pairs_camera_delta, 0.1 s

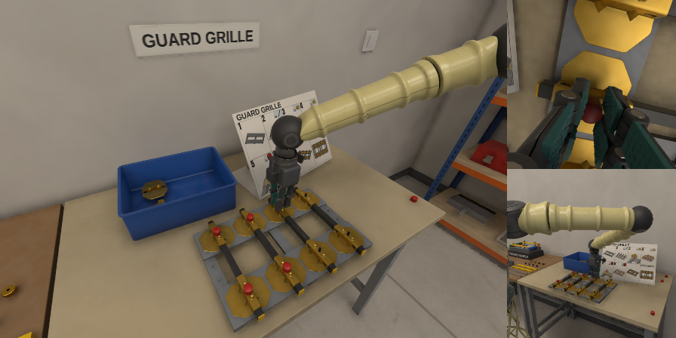R 83 98 710, -2 81 58, 46 52 -72, 17. Base. Camera 555, 1 -81 -58

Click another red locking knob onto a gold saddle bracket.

position x=+0 y=+3 z=+3 rotation rx=+0.1 ry=+0.0 rz=+0.0 grip=-16 | base forward=+0 left=+0 turn_left=+0.0
